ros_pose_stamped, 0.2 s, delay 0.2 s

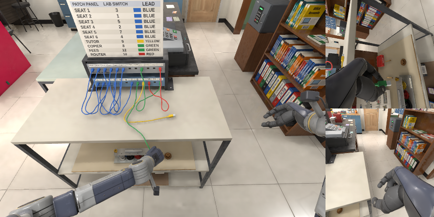R 458 -367 1061, 28 45 -85, 85 -53 0, 15, tips 15 26 124, 15 68 126, 6 43 74, -10 40 66, -21 39 60. L 462 54 737, 38 34 -86, -60 80 6, 1, tips 14 -35 124, 16 -57 125, 7 -45 63, -10 -43 56, -22 -42 51. Base. Head 0 47. Camera 113 -1 1493, 68 0 -73, 0 -100 0
right_pose: {position: {x: 0.4579, y: -0.3674, z: 1.0609}, orientation: {x: -0.840, y: -0.467, z: -0.242, w: 0.134}}
right_gripper: {position: 0.0152}
right_thumb: {thumb_x: 0.0153, thumb_y: 0.0256, thumb_z: 0.1243}
right_index: {index_x: 0.0153, index_y: 0.0682, index_z: 0.1256}
right_middle: {middle_x: 0.0064, middle_y: 0.0434, middle_z: 0.0740}
right_ring: {ring_x: -0.0097, ring_y: 0.0400, ring_z: 0.0659}
right_little: {little_x: -0.0214, little_y: 0.0389, little_z: 0.0596}
left_pose: {position: {x: 0.4624, y: 0.0543, z: 0.7369}, orientation: {x: -0.299, y: 0.917, z: 0.108, w: 0.240}}
left_gripper: {position: 0.0011}
left_thumb: {thumb_x: 0.0136, thumb_y: -0.0351, thumb_z: 0.1239}
left_index: {index_x: 0.0164, index_y: -0.0573, index_z: 0.1254}
left_middle: {middle_x: 0.0067, middle_y: -0.0449, middle_z: 0.0628}
left_ring: {ring_x: -0.0100, ring_y: -0.0426, ring_z: 0.0561}
left_little: {little_x: -0.0220, little_y: -0.0422, little_z: 0.0509}
base: {forward: 0.0000, left: 0.0000, turn_left: 0.000}
head: {pan: -0.001, tilt: 0.820}

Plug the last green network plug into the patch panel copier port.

right_pose: {position: {x: 0.4578, y: -0.3674, z: 1.0609}, orientation: {x: -0.840, y: -0.467, z: -0.242, w: 0.134}}
right_gripper: {position: 0.0154}
right_thumb: {thumb_x: 0.0151, thumb_y: 0.0254, thumb_z: 0.1243}
right_index: {index_x: 0.0150, index_y: 0.0678, index_z: 0.1255}
right_middle: {middle_x: 0.0064, middle_y: 0.0435, middle_z: 0.0741}
right_ring: {ring_x: -0.0097, ring_y: 0.0400, ring_z: 0.0658}
right_little: {little_x: -0.0210, little_y: 0.0392, little_z: 0.0589}
left_pose: {position: {x: 0.4570, y: 0.0460, z: 0.8119}, orientation: {x: -0.311, y: 0.915, z: 0.109, w: 0.233}}
left_gripper: {position: 0.0000}
left_thumb: {thumb_x: 0.0180, thumb_y: -0.0636, thumb_z: 0.1118}
left_index: {index_x: 0.0213, index_y: -0.0296, index_z: 0.1117}
left_middle: {middle_x: 0.0067, middle_y: -0.0449, middle_z: 0.0627}
left_ring: {ring_x: -0.0102, ring_y: -0.0429, ring_z: 0.0560}
left_little: {little_x: -0.0217, little_y: -0.0422, little_z: 0.0508}
base: {forward: 0.0000, left: -0.0001, turn_left: 0.000}
head: {pan: -0.004, tilt: 0.819}
